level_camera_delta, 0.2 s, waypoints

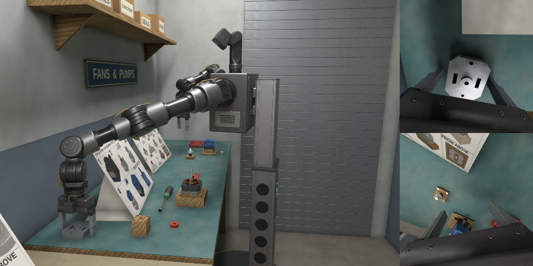R -114 358 2087, 0 100 0, -55 -1 83, 94. L -422 529 1006, 0 100 0, 97 0 -23, 101. Base. Camera 1344, 0 19 98, 100 0 0

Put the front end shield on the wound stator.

L500500500500500500460 B500500500
